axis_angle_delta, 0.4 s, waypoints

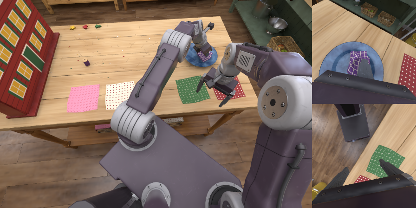R 403 59 107, 0 0 -100, 0 100 0, 110. L 701 228 33, 51 -23 -83, -41 -91 0, 0. Camera -9 41 698, 34 28 -90, 64 -77 0

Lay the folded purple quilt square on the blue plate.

right position: 0.0 0.0 0.0; rotation: 0.66 -0.75 0.00 0.1
left position: 0.0 0.0 3.0
